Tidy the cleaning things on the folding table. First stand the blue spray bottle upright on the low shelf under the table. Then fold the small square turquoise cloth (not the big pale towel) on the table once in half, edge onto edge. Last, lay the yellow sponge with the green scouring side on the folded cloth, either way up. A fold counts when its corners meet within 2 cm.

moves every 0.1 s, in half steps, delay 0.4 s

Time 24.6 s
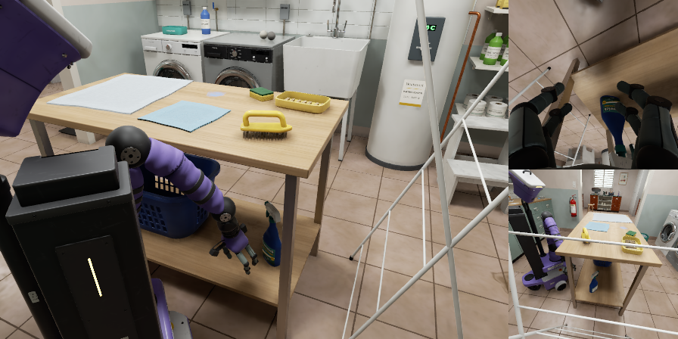C530 R487703455517597516431500573075t518451647i518542647m482541647r482458647e426582421

R494484477492498507500t500502500i500498500m500498500r500502500
R497492489t500512499i500488498m500488498r500512498
Rt500503500i500501500m500501500r500499500
Ri500503500
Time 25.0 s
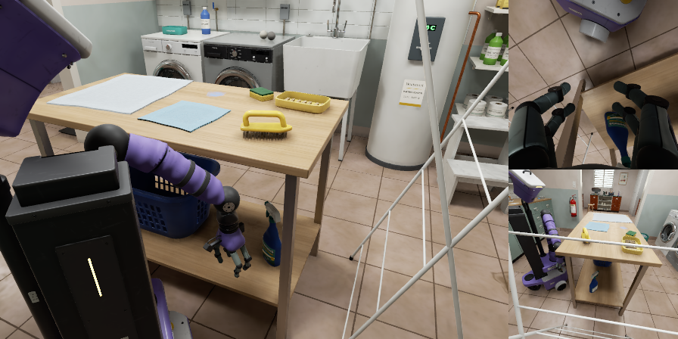C530 R482693441504600504431500572063t518459647i518538647m482538647r482462647e416580419

hold
Rt500499500
hold
R500496500i500501500
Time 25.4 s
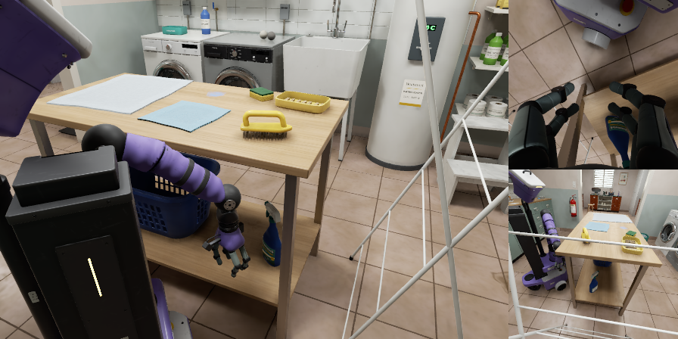C530 R481691438501600501430500571054t518464646i518534646m482533646r482467646e415580418

R500488500e502488501
R500482500e504478502
R500476500e504474500
R500470500e502470501
R501462498e502462501
